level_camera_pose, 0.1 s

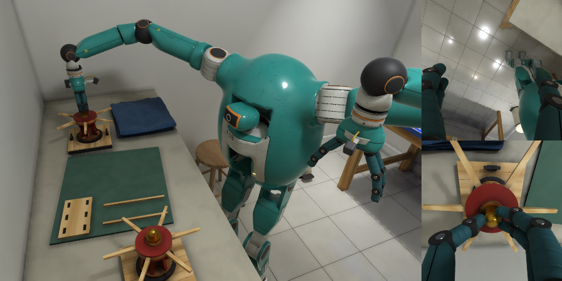R -521 622 1112, 1 100 -2, 41 -2 -91, 15, tips 0 -17 145, 12 14 146, -12 16 146. L 316 425 493, 0 100 0, -74 0 67, 126, tips 0 75 145, 12 -74 147, -12 -74 147. Base. Camera 792, 2 57 82, 100 -4 0
R370656528501600498541498409015t500500500i500500500m500500500 L579606373500600500426500567126t500500500i500500500m500500500 B500500500

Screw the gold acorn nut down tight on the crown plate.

R370655528501600498534498406000t500516493i500489496m500487495
